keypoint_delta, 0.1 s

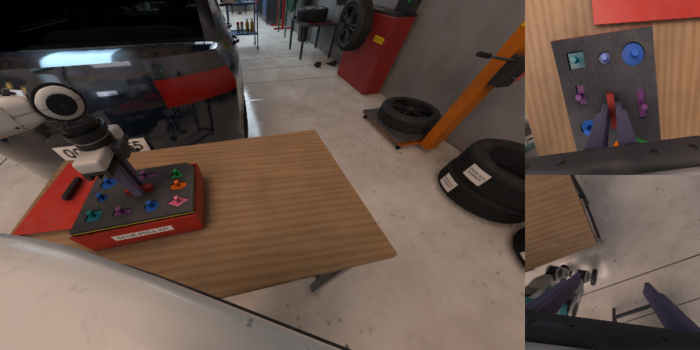R 442 186 65, 0 100 0, 96 0 -29, 128. L -345 402 295, 0 100 0, -22 0 98, 13. Base. Head 17 49. Camera 519, 0 76 65, 100 0 0

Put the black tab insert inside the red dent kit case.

R500500500 L500505500503499487497499513 B500500500 E499500
